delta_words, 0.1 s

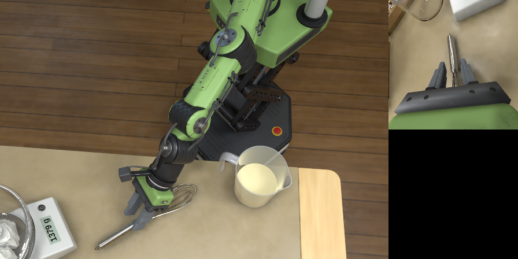R -146 959 213, -49 70 -51, -50 26 83, 36. Camera 1002, 0 91 42, 100 0 0

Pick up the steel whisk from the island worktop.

R down 5 near 1
